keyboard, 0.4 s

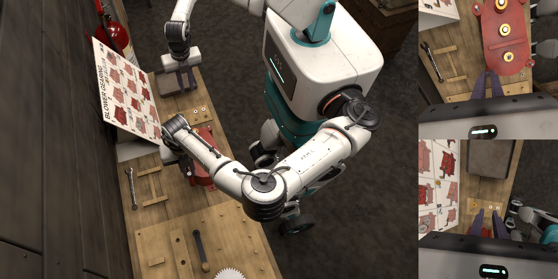R -146 855 764, 0 100 0, 95 0 30, 24. L -133 905 436, 0 100 -1, 98 0 22, 14. Base. Camera 1824, -6 85 53, 100 7 0

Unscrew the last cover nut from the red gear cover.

L> q51 x14
